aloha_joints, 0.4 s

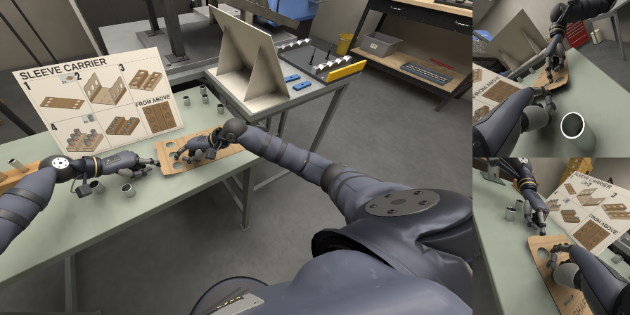R joints 32 36 -39 103 55 -57 6, 548 -102 0, 2 26 -96, 80 58 17, 0, tips 33 78 95, 30 112 120, 6 41 64, -10 37 59, -22 37 54. L joints 59 32 -69 71 112 -51 -59, 592 65 -10, -2 -31 -95, -25 92 -29, 0, tips 33 -78 94, 29 -108 122, 5 -40 64, -10 -38 59, -22 -37 55. Torso joints 677. Base. Camera 117 -37 534, 56 -30 -77, -48 -88 0
[1.025, 0.566, -1.206, 1.237, 1.962, -0.891, -1.026, 0.00, 0.033, -0.078, 0.094, 0.029, -0.108, 0.122, 0.005, -0.040, 0.064, -0.010, -0.038, 0.059, -0.022, -0.037, 0.055, 0.556, 0.630, -0.676, 1.796, 0.966, -0.989, 0.101, 0.00, 0.033, 0.078, 0.095, 0.030, 0.112, 0.120, 0.006, 0.041, 0.064, -0.010, 0.037, 0.059, -0.022, 0.037, 0.054, 0.677, 0.000, 0.000, 0.000]

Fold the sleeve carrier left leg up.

[1.045, 0.548, -1.236, 1.221, 1.979, -0.882, -1.031, 0.00, 0.033, -0.078, 0.094, 0.029, -0.110, 0.122, 0.005, -0.040, 0.064, -0.010, -0.037, 0.059, -0.022, -0.037, 0.055, 0.537, 0.619, -0.689, 1.757, 0.961, -0.958, 0.072, 0.00, 0.033, 0.078, 0.095, 0.029, 0.110, 0.121, 0.006, 0.041, 0.064, -0.010, 0.038, 0.058, -0.022, 0.037, 0.054, 0.676, 0.000, 0.000, 0.000]
